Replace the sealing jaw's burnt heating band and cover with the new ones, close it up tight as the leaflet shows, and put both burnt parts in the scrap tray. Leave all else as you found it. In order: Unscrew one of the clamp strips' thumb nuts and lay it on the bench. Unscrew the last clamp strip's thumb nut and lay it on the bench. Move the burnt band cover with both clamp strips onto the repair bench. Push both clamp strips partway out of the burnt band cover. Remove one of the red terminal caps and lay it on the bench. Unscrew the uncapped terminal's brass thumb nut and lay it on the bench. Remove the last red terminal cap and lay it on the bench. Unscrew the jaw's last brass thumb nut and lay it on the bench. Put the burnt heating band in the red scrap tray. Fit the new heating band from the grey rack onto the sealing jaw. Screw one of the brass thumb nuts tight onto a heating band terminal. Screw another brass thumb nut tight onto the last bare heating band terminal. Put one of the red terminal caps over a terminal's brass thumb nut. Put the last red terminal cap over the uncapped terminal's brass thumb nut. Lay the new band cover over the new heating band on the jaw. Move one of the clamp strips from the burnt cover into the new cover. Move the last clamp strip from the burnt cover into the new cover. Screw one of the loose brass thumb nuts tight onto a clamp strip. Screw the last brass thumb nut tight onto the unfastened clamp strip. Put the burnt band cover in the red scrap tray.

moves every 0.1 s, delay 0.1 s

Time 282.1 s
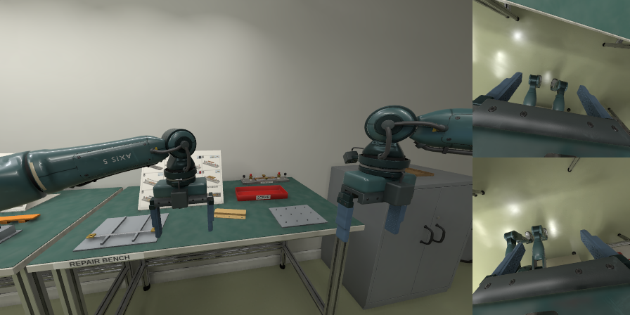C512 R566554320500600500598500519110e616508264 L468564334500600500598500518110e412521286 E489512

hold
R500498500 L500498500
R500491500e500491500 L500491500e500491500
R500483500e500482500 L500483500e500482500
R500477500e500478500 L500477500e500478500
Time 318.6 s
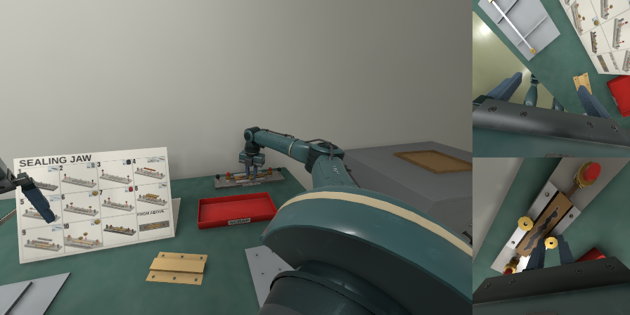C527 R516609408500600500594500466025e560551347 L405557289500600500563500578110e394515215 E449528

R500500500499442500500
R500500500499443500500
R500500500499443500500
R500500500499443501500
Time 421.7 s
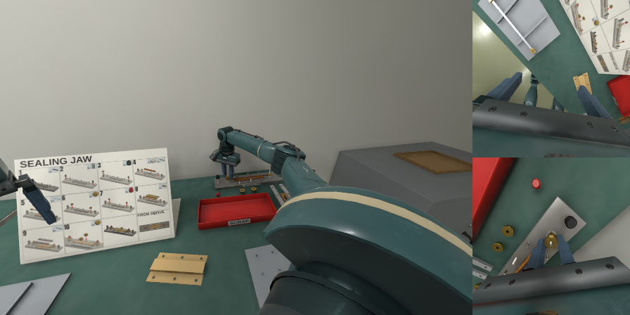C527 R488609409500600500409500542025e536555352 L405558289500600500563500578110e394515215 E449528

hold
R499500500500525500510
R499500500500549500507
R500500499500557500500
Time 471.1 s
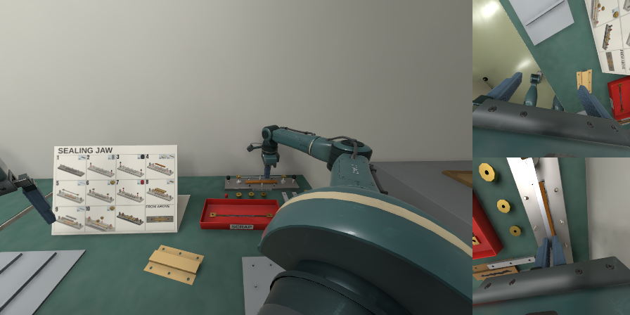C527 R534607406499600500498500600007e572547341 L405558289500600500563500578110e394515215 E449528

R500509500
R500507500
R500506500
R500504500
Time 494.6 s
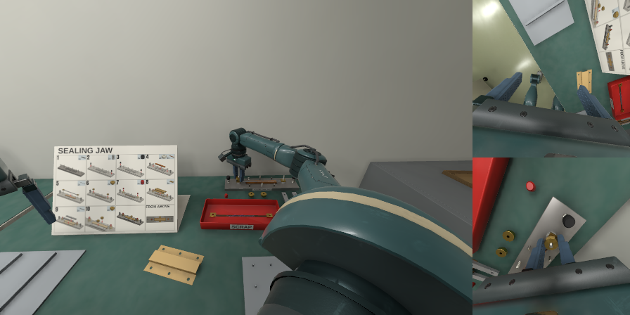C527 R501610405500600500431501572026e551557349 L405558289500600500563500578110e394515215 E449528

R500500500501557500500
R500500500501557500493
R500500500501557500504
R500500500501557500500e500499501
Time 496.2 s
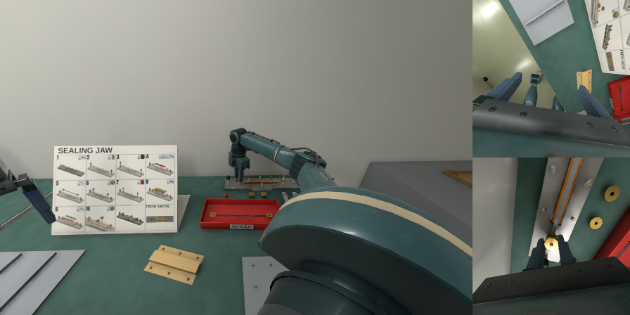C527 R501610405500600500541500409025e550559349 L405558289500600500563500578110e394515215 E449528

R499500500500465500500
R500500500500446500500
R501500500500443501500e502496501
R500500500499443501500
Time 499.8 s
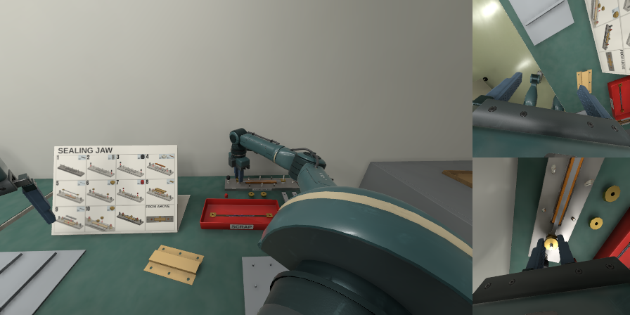C527 R501610405500600500541500409025e550560349 L405558289500600500563500578110e394515215 E449528

R499500500500511500500
hold
hold
R500499500500475500510
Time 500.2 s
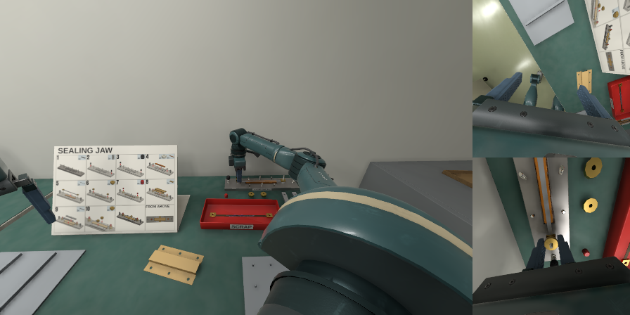C527 R501610405500600500512500401025e550559349 L405558289500600500563500578110e394515215 E449528

R500499500500451501507
R500500500499444500500
R500500500499443500500
R500500500500443500500
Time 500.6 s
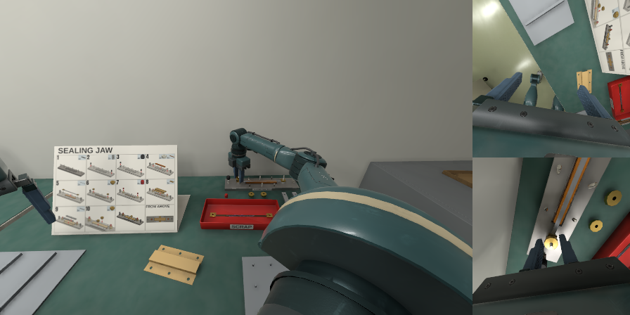C527 R501610405500600500565500424032e550559349 L405558289500600500563500578110e394515215 E449528

R501500500500443500500
R500500500499443500500
R500499501499443500500e500494501
R500499500499443500500
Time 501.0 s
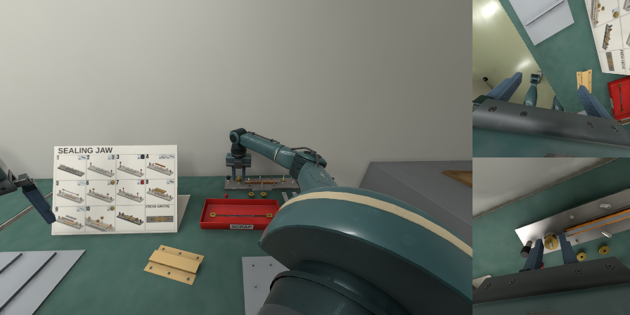C527 R501610405500600500600500502032e550559349 L405558289500600500563500578110e394515215 E449528

R501499500499443500500
R500501500499443500500
R500501500500444501500
R500500500500443501500
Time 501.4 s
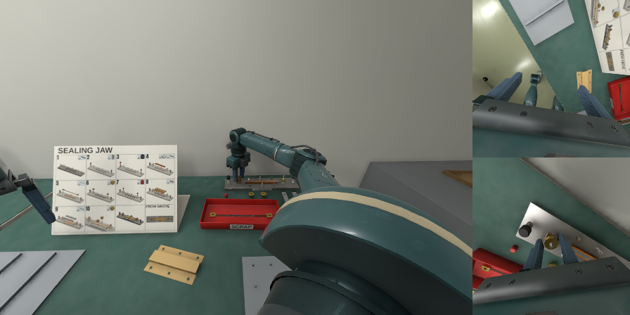C527 R501609405500600500562500578032e550557349 L405558289500600500563500578110e394515215 E449528

R500499500499443500500
R500500500499443500500
R500500500500443500500
R500500500500443500500
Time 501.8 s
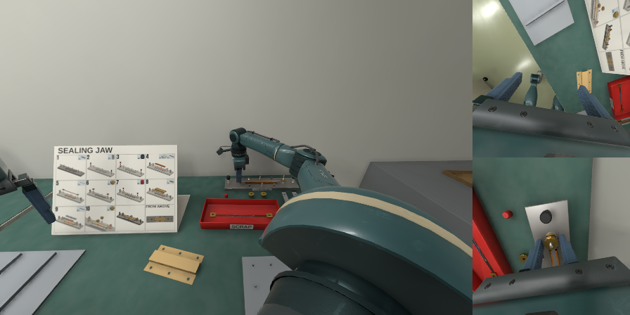C527 R501609405500600499480501598032e550557349 L405558289500600500563500578110e394515215 E449528

R500500500500451500487
R500500500500491500500e501497500
R501500500500535500500
R500500500500554500500
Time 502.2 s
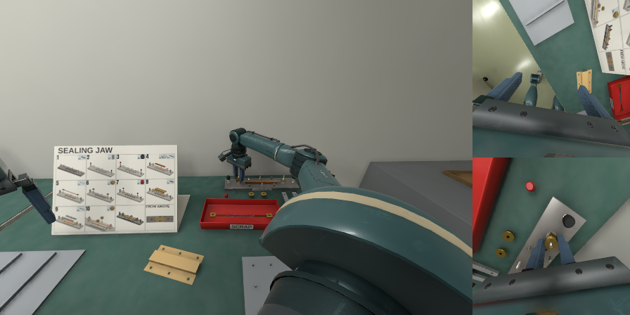C527 R501610405500600500431500572026e551557349 L405558289500600500563500578110e394515215 E449528

R500500500501557500500
R500500500501557500493
R500500500500557499504
R500500500500557499500e500500499
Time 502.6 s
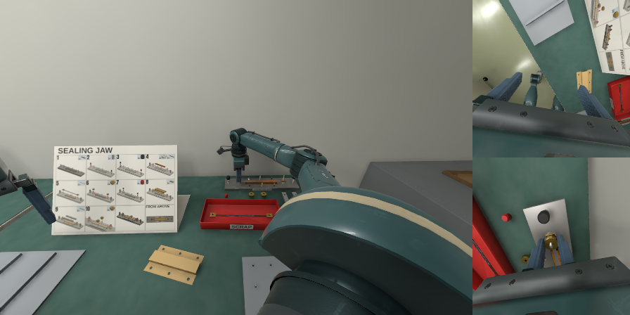C527 R501610405500600500509500600025e551558349 L405558289500600500563500578110e394515215 E449528

R500500500501557500500
R500500500501557500500
R500500500501557499500
R500500500501557499500
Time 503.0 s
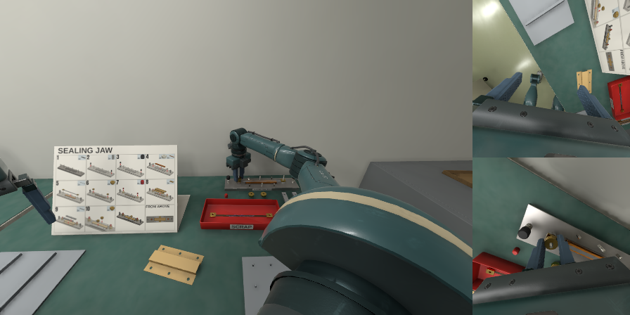C527 R501610405499600500582501557025e551558349 L405558289500600500563500578110e394515215 E449528

R500500500501557500500e501499500
R500500500501558500500
R500500500501558500500
R500500500500557500500
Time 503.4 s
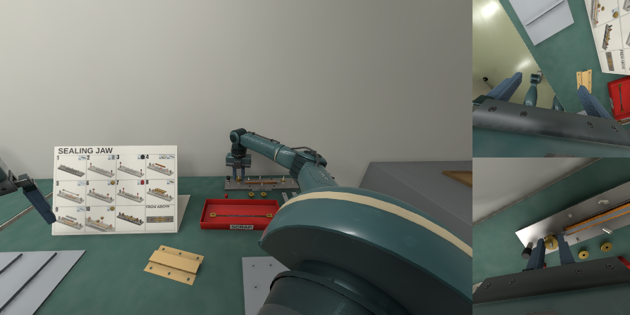C527 R501610405500600500596500473025e551559349 L405558289500600500563500578110e394515215 E449528

R500500500500552500500
R500500500500533500500
hold
hold
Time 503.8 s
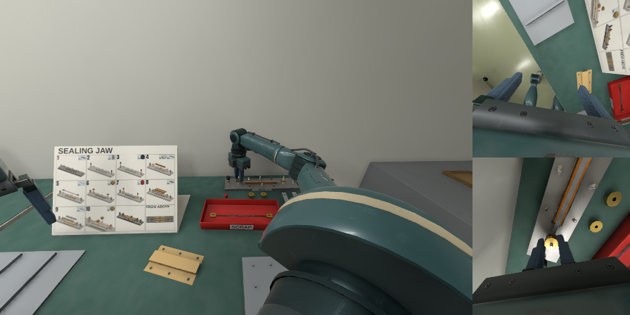C527 R501610405499600500555500417025e550560348 L405558289500600500563500578110e394515215 E449528

hold
R500500500500508499500
R500500500500515499500
R500500500500518500500e500498501
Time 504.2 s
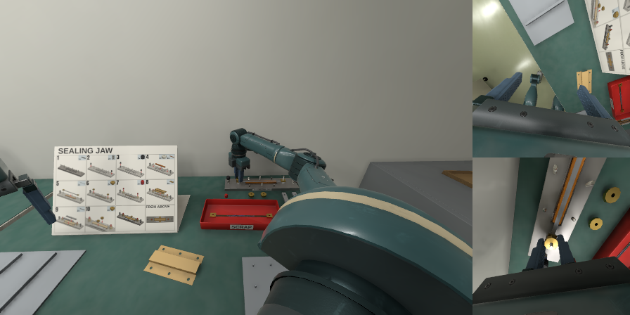C527 R501610405500600500550500413025e550560349 L405558289500600500563500578110e394515215 E449528

R500500500500517500500
R500500500500513500500
R500500500500508500500
R500500500501506500500
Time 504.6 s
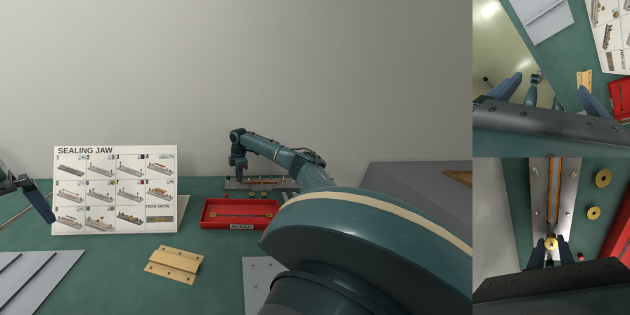C527 R501610405500600500528500404025e550559349 L405558289500600500563500578110e394515215 E449528

R499500500501506500500
R500500500500506500500
R500500500500506500504
R500500500500510500500
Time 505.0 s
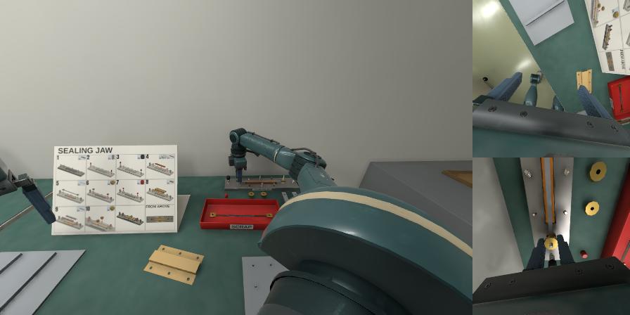C527 R501610405500600500519500402024e550559349 L405558289500600500563500578110e394515215 E449528

R500500500500514500500
R500500500500510500500
hold
hold
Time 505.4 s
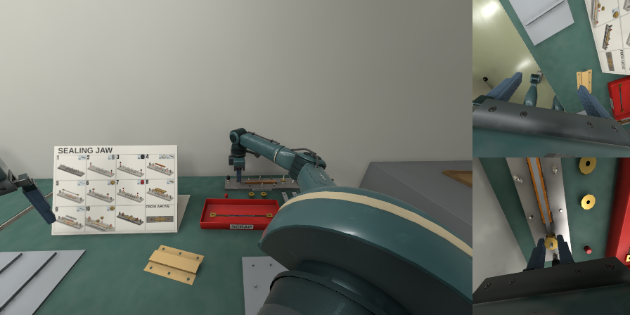C527 R501610405500600500504500400024e550560348 L405558289500600500563500578110e394515215 E449528

hold
hold
R500500500500480500510
R500500500499458500509
R500500500499448500500
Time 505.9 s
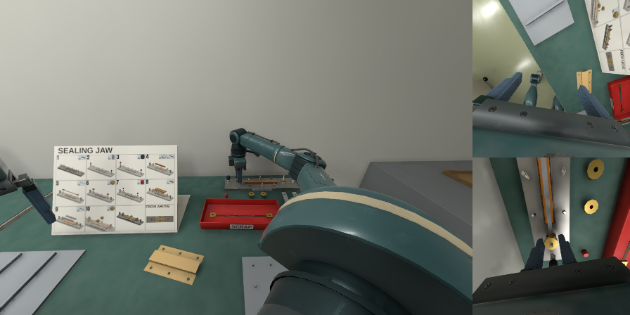C527 R501610405500600500525500403033e550560349 L405558289500600500563500578110e394515215 E449528

R499500500499445500500
R500500500500443501500e501495502
R500501500500447501486
R501500500500468500500
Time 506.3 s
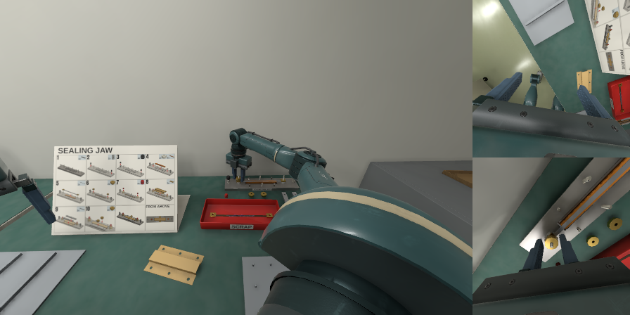C527 R501610405500600500589500454028e551559349 L405558289500600500563500578110e394515215 E449528

R500500500500489500500
hold
hold
hold
R500500500500508500500
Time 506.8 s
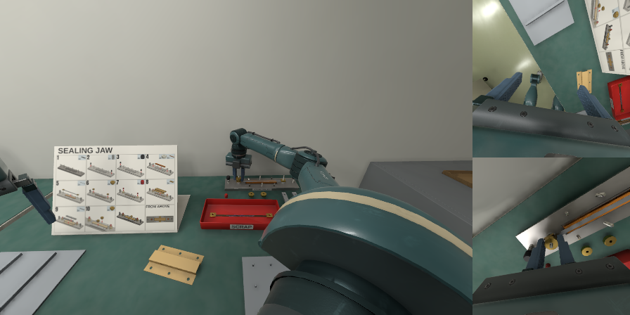C527 R501610405500600500596501472025e551558349 L405558289500600500563500578110e394515215 E449528

R500500500500516500500
R500500500500518500500
R500500500500518500500
R500500500500514500500
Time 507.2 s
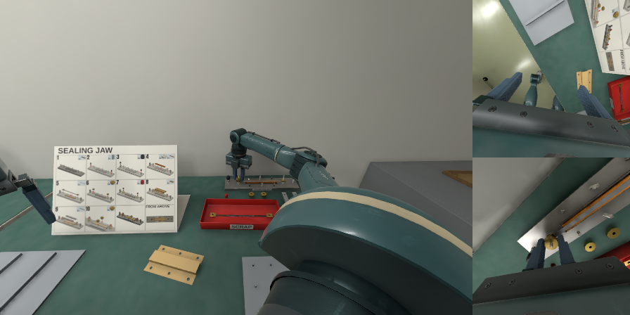C527 R501610405500600500589501455025e551559349 L405558289500600500563500578110e394515215 E449528

R500500500500508500500
R500500500500506500500
R500500500500506500500
R500500500500506499500
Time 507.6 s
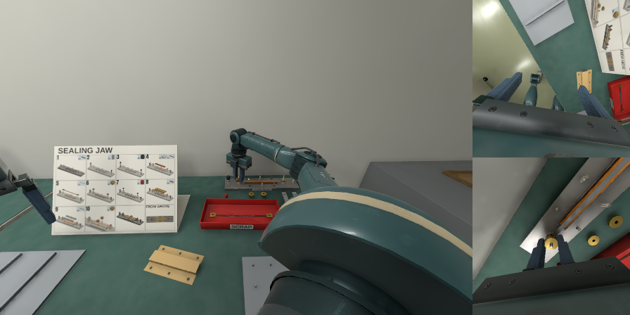C527 R501610405499600500581501441024e551559349 L405558289500600500563500578110e394515215 E449528

R500500500500506499500
R500500500500511500500
R500500500500516500500
R500500500500514500500
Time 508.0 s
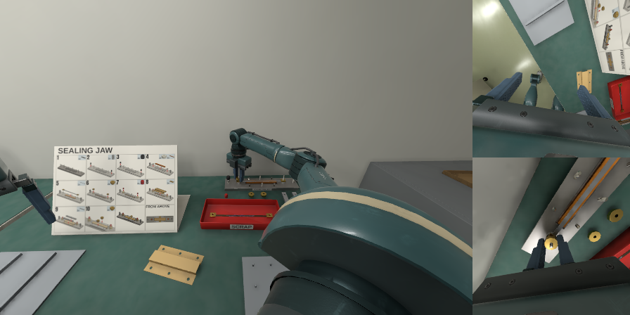C527 R501610405500600500573500432024e551559349 L405558289500600500563500578110e394515215 E449528

R500500500500509500500
R500500500500497500500
R500500500500494500500
hold
